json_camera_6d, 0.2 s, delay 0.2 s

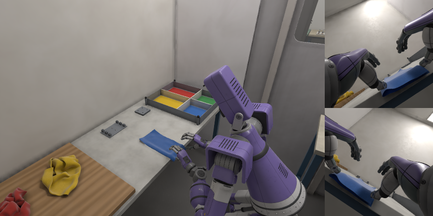R 155 237 1352, -82 23 52, -44 -84 -32, 66, tips 15 7 124, 21 87 125, 4 88 125, -13 88 121. L 83 287 1271, -53 2 85, 30 94 17, 61, tips 15 -11 125, 21 -86 126, 4 -86 125, -12 -88 122. Base. Camera 1760, -2 -85 -52
{"right": {"position": [0.155, 0.237, 1.352], "rotation": [-0.361, 0.493, -0.792, -0.437, -0.839, -0.324], "gripper": 0.066, "thumb": [0.015, 0.007, 0.124], "index": [0.021, 0.087, 0.125], "middle": [0.004, 0.088, 0.125], "ring": [-0.013, 0.088, 0.121]}, "left": {"position": [0.083, 0.287, 1.271], "rotation": [0.790, -0.342, 0.508, 0.300, 0.940, 0.165], "gripper": 0.061, "thumb": [0.015, -0.011, 0.125], "index": [0.021, -0.086, 0.126], "middle": [0.004, -0.086, 0.125], "ring": [-0.012, -0.088, 0.122]}, "base": [0.000, 0.000, 0.000]}

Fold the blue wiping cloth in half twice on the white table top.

{"right": {"position": [0.166, 0.283, 1.372], "rotation": [-0.359, 0.500, -0.788, -0.360, -0.853, -0.377], "gripper": 0.066, "thumb": [0.015, 0.007, 0.124], "index": [0.021, 0.087, 0.125], "middle": [0.004, 0.088, 0.125], "ring": [-0.013, 0.088, 0.121]}, "left": {"position": [0.097, 0.331, 1.292], "rotation": [0.790, -0.337, 0.512, 0.247, 0.940, 0.236], "gripper": 0.066, "thumb": [0.015, -0.007, 0.124], "index": [0.021, -0.087, 0.126], "middle": [0.004, -0.087, 0.125], "ring": [-0.012, -0.088, 0.122]}, "base": [0.000, 0.000, 0.000]}
